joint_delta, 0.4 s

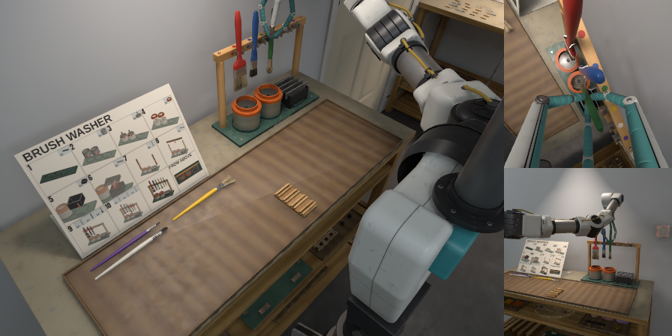R joints 84 42 -39 50 -129 108 -129, 709 -444 305, 19 -3 -98, 55 -82 13, 10, tips 0 -12 198, 10 6 198, -10 6 198. Torso joints 385. Base. Camera -30 386 851, 49 -50 -72, -70 -71 2

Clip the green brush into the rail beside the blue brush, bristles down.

R529472489433483497474490t500506498i490494496m510495496 B500500500
